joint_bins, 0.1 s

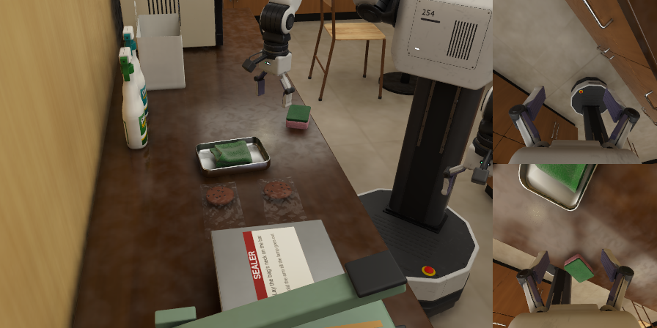R joints 141 9 98 -11 -42 12, 572 -307 982, 1 0 -100, -18 -98 0, 87. L joints 124 0 68 0 -56 0, 679 248 958, 0 0 -100, 0 -100 0, 96. Torso joints 634. Camera 1554 307 1556, -67 -48 -56, -59 81 1

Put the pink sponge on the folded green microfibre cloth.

135 130 147 121 139 120 231 128 128 128 128 128 128 255 128
